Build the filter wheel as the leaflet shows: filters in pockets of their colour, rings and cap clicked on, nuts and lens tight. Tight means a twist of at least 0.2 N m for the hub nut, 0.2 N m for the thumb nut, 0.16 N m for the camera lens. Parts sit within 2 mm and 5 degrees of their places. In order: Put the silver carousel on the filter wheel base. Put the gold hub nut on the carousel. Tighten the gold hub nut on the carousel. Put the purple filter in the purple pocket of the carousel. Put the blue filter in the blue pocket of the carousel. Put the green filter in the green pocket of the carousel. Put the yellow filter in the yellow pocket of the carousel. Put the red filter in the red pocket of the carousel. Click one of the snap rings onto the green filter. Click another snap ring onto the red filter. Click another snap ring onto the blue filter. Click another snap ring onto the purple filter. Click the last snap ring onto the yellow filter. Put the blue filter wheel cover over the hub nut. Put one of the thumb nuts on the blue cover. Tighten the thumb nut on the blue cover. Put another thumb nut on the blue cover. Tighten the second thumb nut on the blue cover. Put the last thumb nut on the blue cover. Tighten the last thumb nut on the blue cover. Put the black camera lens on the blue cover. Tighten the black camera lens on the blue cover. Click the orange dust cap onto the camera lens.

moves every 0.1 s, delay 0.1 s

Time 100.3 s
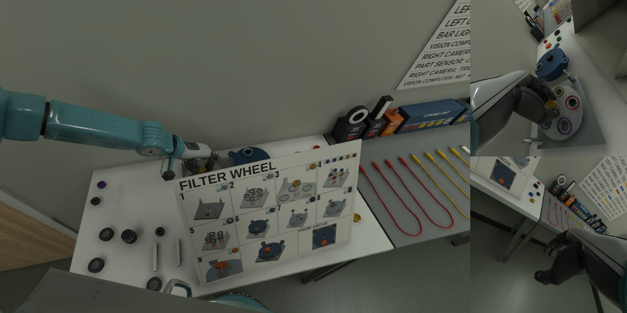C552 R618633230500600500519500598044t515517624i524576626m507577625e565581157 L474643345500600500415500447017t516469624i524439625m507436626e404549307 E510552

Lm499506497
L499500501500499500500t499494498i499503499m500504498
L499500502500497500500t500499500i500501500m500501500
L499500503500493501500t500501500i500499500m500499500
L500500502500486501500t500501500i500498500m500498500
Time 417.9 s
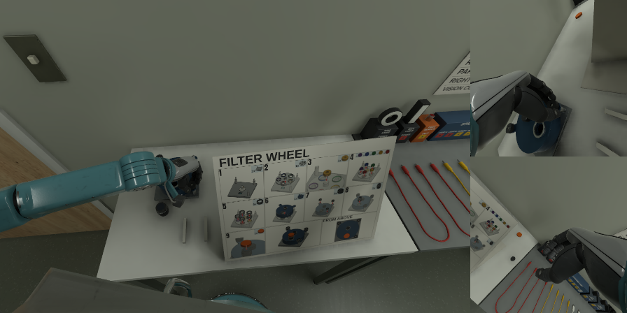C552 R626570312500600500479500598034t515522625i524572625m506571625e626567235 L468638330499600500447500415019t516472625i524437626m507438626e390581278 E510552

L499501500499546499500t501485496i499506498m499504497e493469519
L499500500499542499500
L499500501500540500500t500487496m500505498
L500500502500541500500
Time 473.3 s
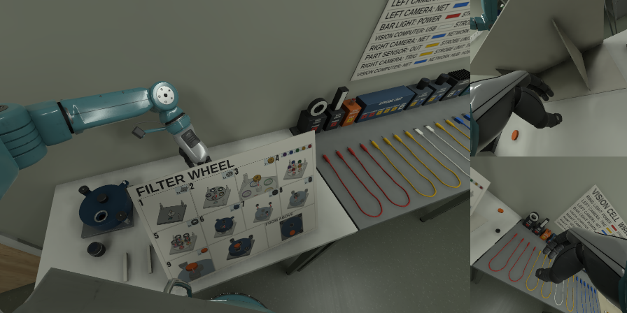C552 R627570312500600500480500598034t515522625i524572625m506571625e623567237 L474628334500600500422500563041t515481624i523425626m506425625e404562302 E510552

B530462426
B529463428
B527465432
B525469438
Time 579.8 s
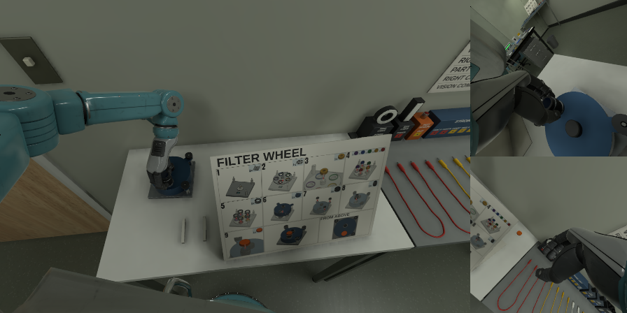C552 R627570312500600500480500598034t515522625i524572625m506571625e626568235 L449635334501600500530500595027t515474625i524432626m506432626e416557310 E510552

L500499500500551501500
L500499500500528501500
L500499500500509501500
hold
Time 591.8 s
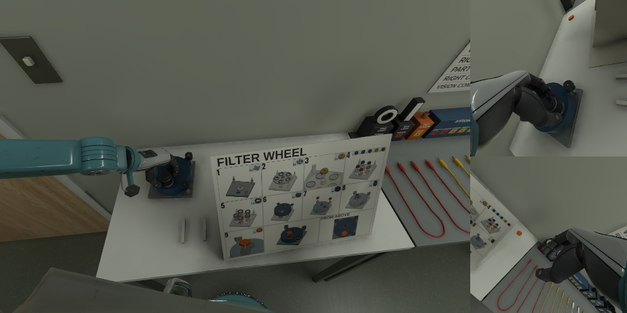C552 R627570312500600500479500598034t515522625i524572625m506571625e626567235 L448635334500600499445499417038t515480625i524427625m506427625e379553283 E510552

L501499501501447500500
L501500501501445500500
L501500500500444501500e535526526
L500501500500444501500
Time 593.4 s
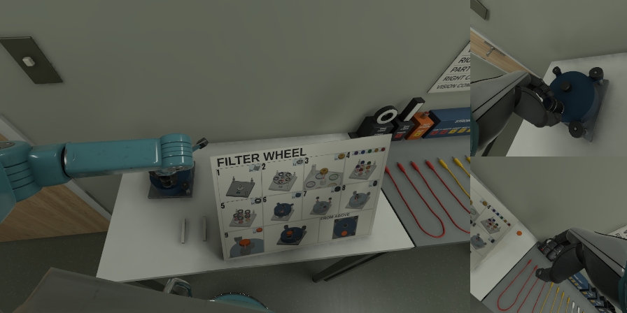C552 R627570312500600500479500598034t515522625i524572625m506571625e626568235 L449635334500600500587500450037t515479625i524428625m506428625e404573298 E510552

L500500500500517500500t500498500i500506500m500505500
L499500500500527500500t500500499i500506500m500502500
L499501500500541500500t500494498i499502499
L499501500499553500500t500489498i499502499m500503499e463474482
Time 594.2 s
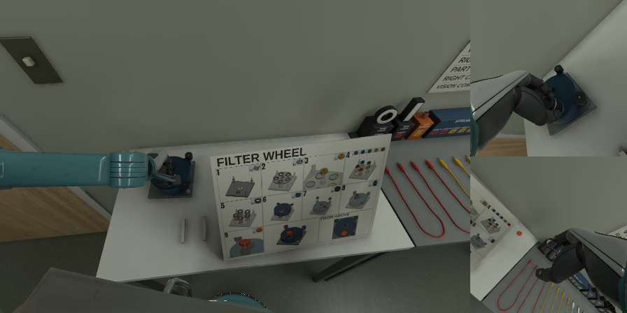C552 R627570312500600500479500598034t515522625i524572625m506571625e626568235 L449636334499600499498499400027t516474624i524432625m506432625e384560287 E510552

L499500501500544499500
L499499501500533499500
L499500501499527499500
L499500500499526499500e505481512
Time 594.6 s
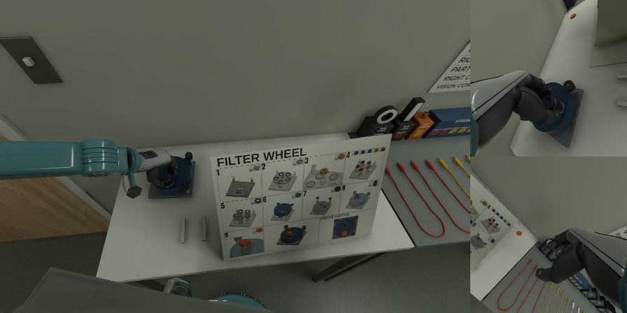C552 R626570312500600500479500598034t515522625i524572625m506571625e626567235 L449636334499600500438499422027t516474624i524432626m506432625e378552283 E510552

L500500500500525500500
L499500501500522500500
L499499502500520500500e506496508
L499500502500520500500
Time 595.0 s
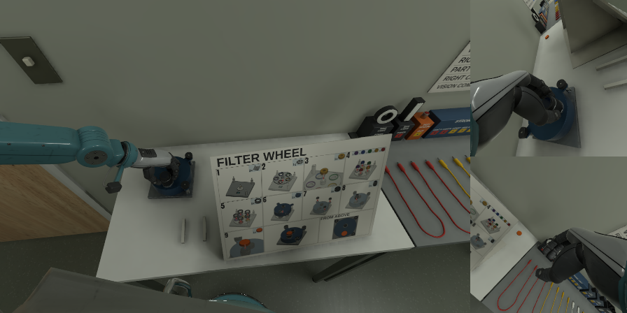C552 R627570312500600500480500598034t515522625i524572625m506571625e626567235 L448636334500600499414500449027t516474624i524432626m506432625e381544289 E510552

L499500501500521500500e501514499
L500499501500521500500t498489497i499507498
L500499501500524500500e505517502
L499500501500538500500
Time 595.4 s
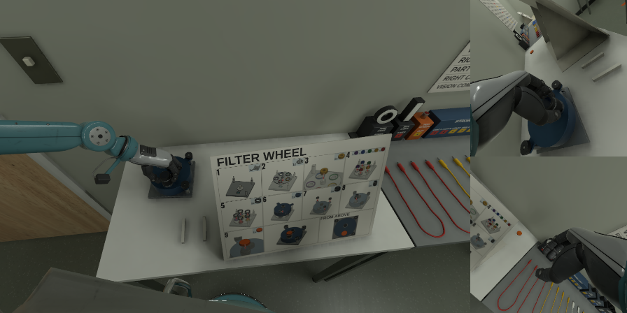C552 R626570312500600500479500598034t515522625i524572625m506571625e626567235 L448636334500600499403500476027t516474624i524432626m506432625e382548289 E510552

L499500501500551500500
L500500501500558500500
L500499501500560500500
L500499501500560500500e545505532
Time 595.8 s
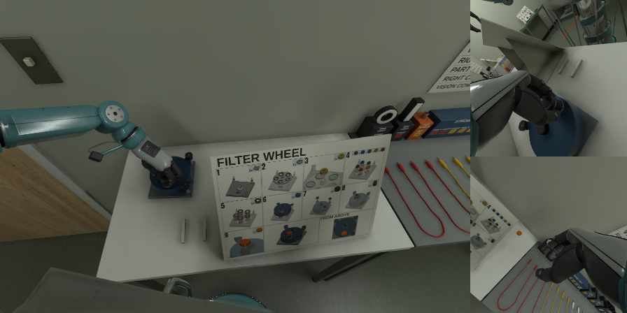C552 R627570312500600500480500598034t515522625i524572625m506571625e626568235 L448636334500600500409500542027t515474624i524432625m506432625e391555297 E510552

L501499501500560501500
L501499501500560501500
L501499500500560501500e539498519
L501499500500560501500e534491516
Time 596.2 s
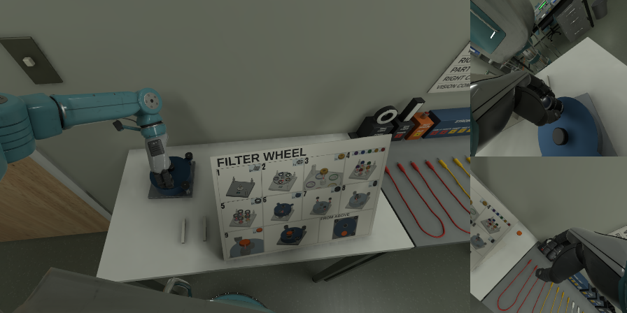C552 R627570312500600500480500598034t515522625i524572625m506571625e626568235 L448636334501600500475500597027t515474624i524432625m506432625e410557308 E510552

L500499500500561501500
L500499500500561501500e517490508
L500499500500555501500
L500499500500533501500
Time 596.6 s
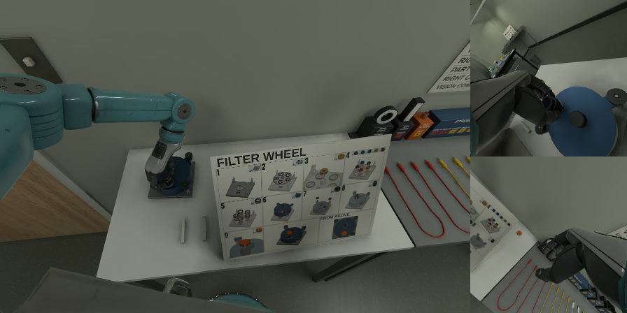C552 R627570312500600500479500598034t515522625i524572625m506571625e626568235 L448636334501600500559500581027t515474624i524432625m506432625e420554313 E510552

L500499500500511501500
hold
hold
hold
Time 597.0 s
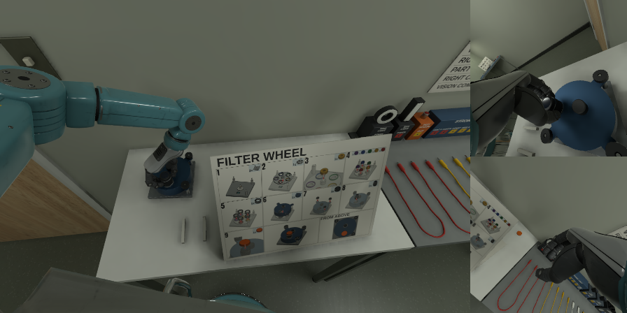C552 R627570312500600500479500598034t515522625i524572625m506571625e626567235 L449636334500600499580500560027t514474624i524433625m506432625e421552313 E510552

hold
L500498499
hold
L499498500
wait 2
L500498499500499500500t500492499i500504499m500504499
L500498499500496500500t500498500i500501500m500501500
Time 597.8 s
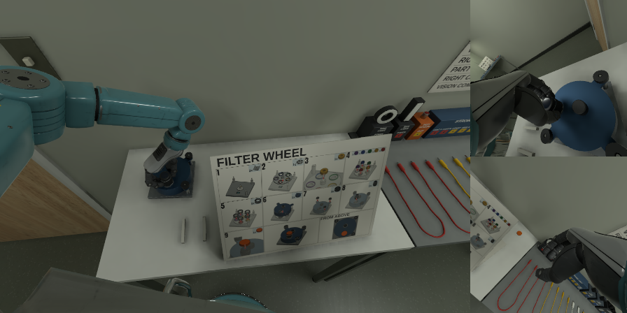C552 R627570312500600500479500598034t515522625i524572625m506571625e626567235 L448636334500600499580500560027t514474624i524433625m506432625e421552313 E510552

L500498500500488500500t500501500i500499500m500499500
L500499500500479500500i500498500m500498500
L500500500500464500500t500501500i500497500m500498500e495504497
L500500500500451500500t501502500i500497500m500497500
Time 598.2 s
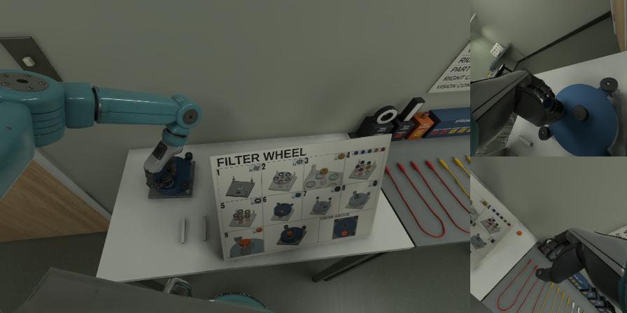C552 R627570312500600500479500598034t515522625i524572625m506571625e626567235 L448635334500600500563500578031t514477624i524431625m506430625e421553313 E510552

L500500500500445500500t501503500i500497500m500497500
L499500500500444500500i500497500e475504490
L499500500501443500500
L499500500501443500500
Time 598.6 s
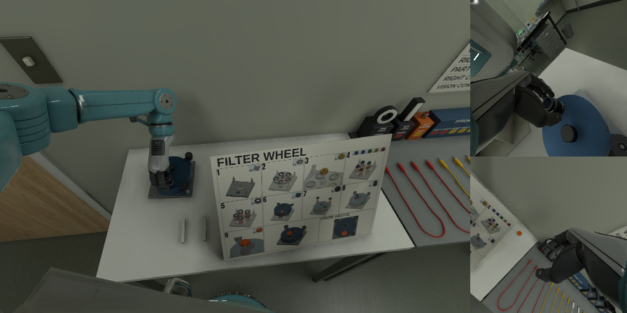C552 R627570312500600500479500598034t515522625i524572625m506571625e626567235 L448635334500600500487500599037t515479624i524428625m506427625e414556310 E510552

L500500500500444500500e460498478
L500500500500444499500
L500500500500444499500
L499500499501444500500e461490469
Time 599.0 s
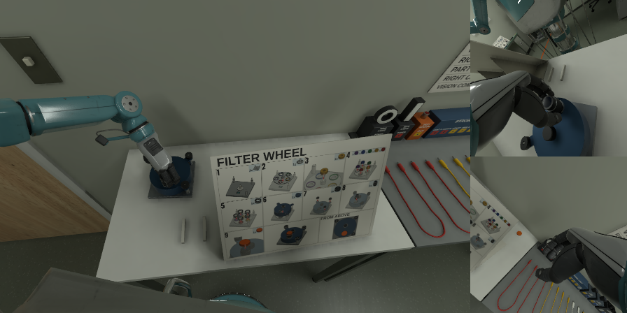C552 R627570312500600500479500598034t515522625i524572625m506571625e626567235 L448635334499600500417500556037t515480624i524427625m506427625e397555301 E510552

L500500499501449500500
L500500499501454499500
L500500499501460499500e483486484
L501499499501469499500
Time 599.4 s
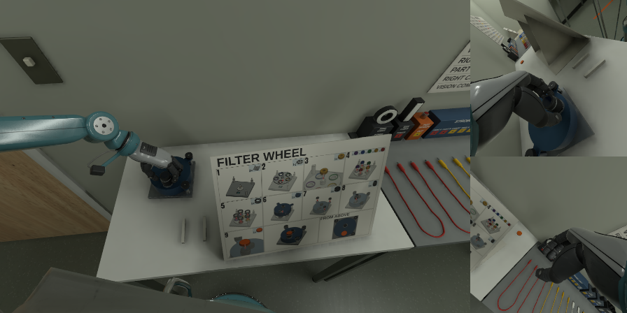C552 R627570312500600500479500598034t515522625i524572625m506571625e626568235 L448636334499600499401499486037t515480624i524427625m506427625e384552290 E510552

L501499499500475500500
L501500499500477500500
L501500498500478499500e494501492
L501500499500482499500
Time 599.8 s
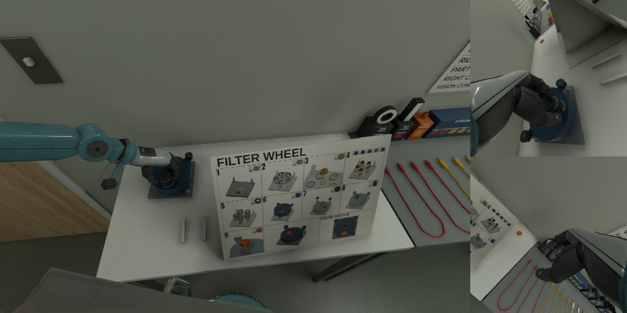C552 R627570312500600500479500598034t515522625i524572625m506571625e626568235 L448635334499600500413499451038t515480624i524427625m506427625e381546288 E510552

L500500500500490500500
hold
L500500501
hold
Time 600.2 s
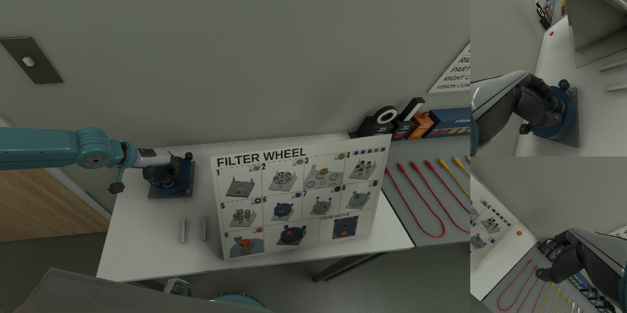C552 R627570312500600500479500598034t515522625i524572625m506571625e626567235 L448635334500600499420499440038t515480624i524427625m506427625e379548285 E510552

Lt500494500i500505500m500505500
L500500500500503500500
L501500500500508500500i500505500m500505500
L500500501500513500500t500495500i499500500m500506500
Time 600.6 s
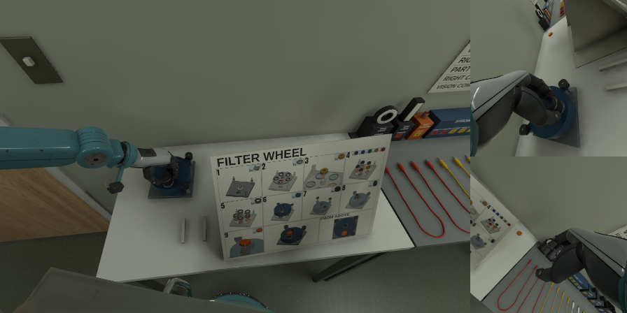C552 R627570312500600500479500598034t515522625i524572625m506571625e626567235 L448635334500600499418500443030t515475624i524430626m506431626e379548286 E510552

L500500501500518500500t501495499i499503499m500502499e504500505
L500500501500522500500t501488497i499506499m500504498
L500500500500525500500t501484496i499509498m500506497
L500500499500528500500t500489497i499507498m500504498
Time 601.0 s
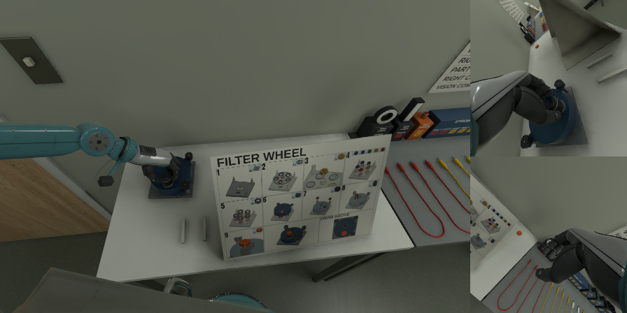C552 R627570312500600500479500598034t515522625i524572625m506571625e626568235 L448636334499600500406499467027t516474624i524430626m506433625e381548288 E510552

L501500499500529499500t500489497i499508498m500505498
L501499499500523499500
L500499499500515500500
L500499500500511500500t501487497i499508499m500506499
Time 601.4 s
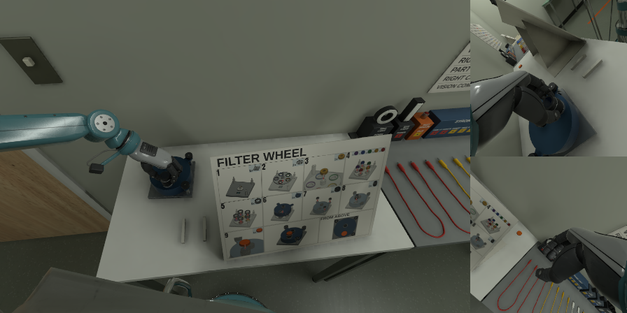C552 R627570312500600500479500598034t515522625i524572625m506571625e626568235 L448635334500600500400500503027t514474624i524431625m506433625e384552291 E510552

L500499499500511500500t502485496i499509498m500507498
L500499499500511500500t501487497i499508498m500506498
L500500500500495500500
L500500500500491500500
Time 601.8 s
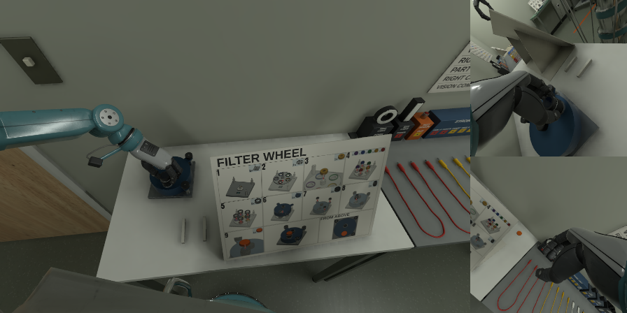C552 R627570312500600500479500598034t515522625i524572625m506571625e626568235 L449636334500600499401501516026t514474624i524431625m506433625e387553293 E510552

hold
hold
hold
L500499500500492500500t501493498i500504499m500503499
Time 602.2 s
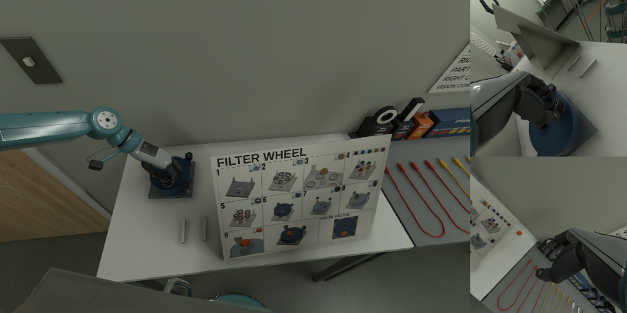C552 R627570312500600500479500598034t515522625i524572625m506571625e626568235 L448636334500600499400501509026t513474624i524432625m506433625e386553292 E510552

L500499500500483501500t499500500i500500501m500500501
L500499500500478501500t500501500i500499500m500499500
L500500500501477500500t500501500i499498500m500498500
L500500499501483499500t501502500i500498499m500498499
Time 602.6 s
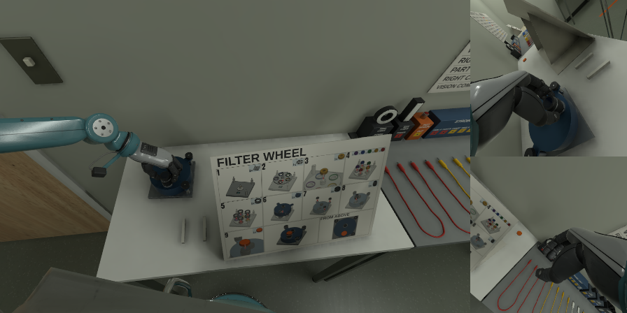C552 R627570312500600500479500598034t515522625i524572625m506571625e626568235 L448635335499600500401499484029t512476624i524430626m506432626e383552289 E510552

L500499499500491499500t501502500i500497500m500497500e497494498
Lt501504500i500497500m500496500
Li500498500
Lt501502500
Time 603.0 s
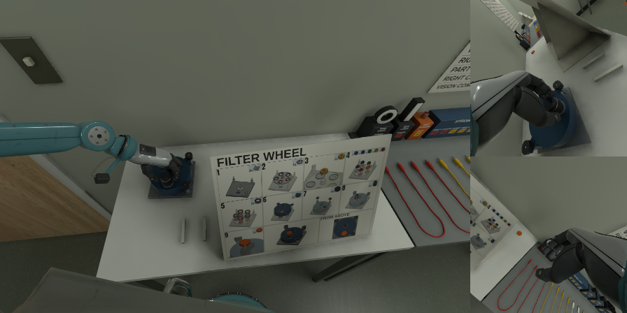C552 R626570312500600500479500598034t515522625i524572625m506571625e626568235 L448635334500600500404500472036t513478624i524427625m506428625e381549288 E510552

Lt501501500
hold
Lt501500500
L500501500
hold
L500501501
hold
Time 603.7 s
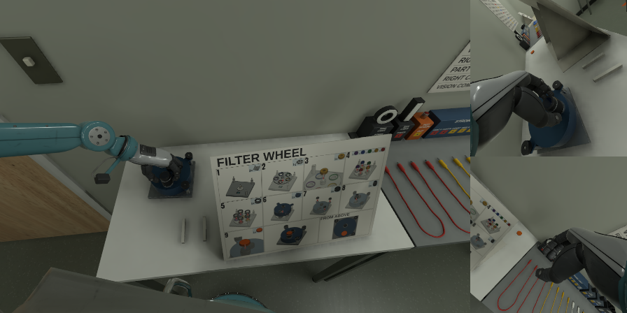C552 R627570312500600500479500598034t515522625i524572625m506571625e626568235 L448635334500600500404500473038t515480624i524427625m506427625e381549288 E510552

L500500500
hold
Lt501495500i500505500m500506500
L500500499t501489500i500511500m500511500
Lt500497500i500504500m501503500
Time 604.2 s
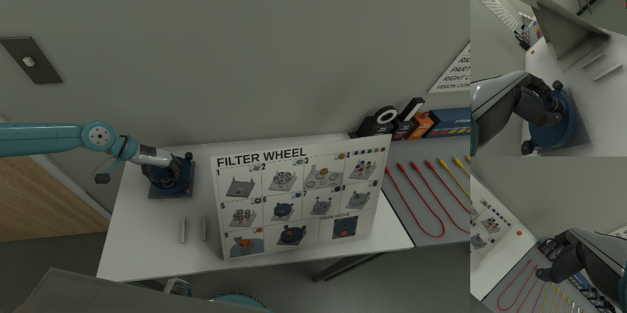C552 R627570312500600500479500598034t515522625i524572625m506571625e626568235 L449635334500600500404500473033t515478624i524429625m506430625e381549288 E510552

Lt501492498i499503499m500502498
Lt502481494i498507497m500507496
Lt503470490i498513496m499513495
Lt503471490i498514496m500513495
Li498515496m500514495
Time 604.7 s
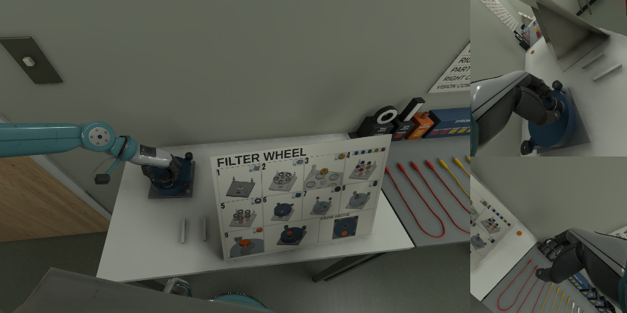C552 R627570312500600500479500598034t515522625i524572625m506571625e626568235 L448636334500600500404500473026t515473624i524432625m506433625e381549288 E510552

Lt504471490m500514495
hold
Lt504471489
hold
L501500500
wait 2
L501500500500503501500
L500500500500506501500
L500500500500508500500
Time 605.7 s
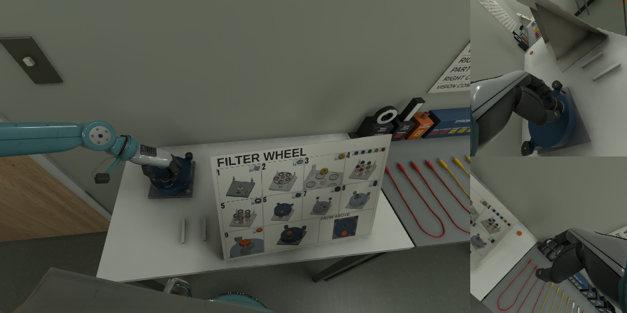C552 R627570312500600500479500598034t515522625i524572625m506571625e626568235 L449636334500600500403499476026t515473624i523432625m506433625e382549288 E510552

L500500500500508500500
L500500500500508500500
L500500500500508500500
L500500500500508500500
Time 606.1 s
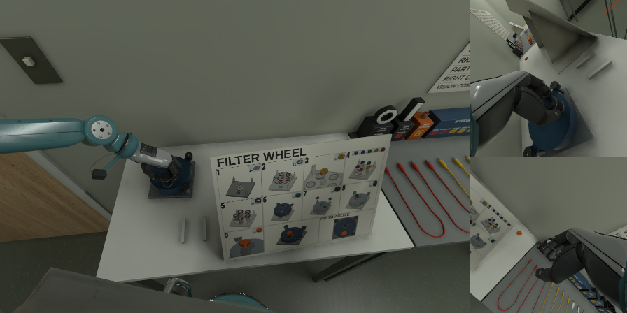C552 R627570312500600500479500598034t515522625i524572625m506571625e626568235 L448636334500600500401500487026t516473624i523432625m506433625e383551289 E510552

L501500500500508500500
L501500500500508500500
L500500500500508500500t501471489
L500500500500508500500
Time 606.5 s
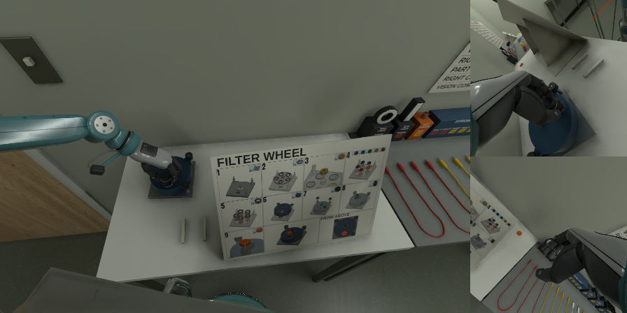C552 R627570312500600500479500598034t515522625i524572625m506571625e626568235 L448636334500600500400500499026t517473624i523432625m506433625e384552290 E510552

L500500500500508500500
L500500500500508500500
L500500500500508500500
L500500501500508500500
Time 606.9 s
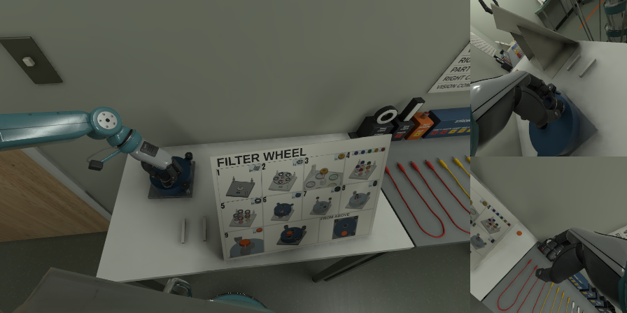C552 R627570312500600500479500598034t515522625i524572625m506571625e626568235 L448636334500600500401500511026t516473624i523432625m506433625e386553292 E510552

L501500501500508500500
L500500500500508500500
L500500500500508500500
L501500501500508500500t500471489
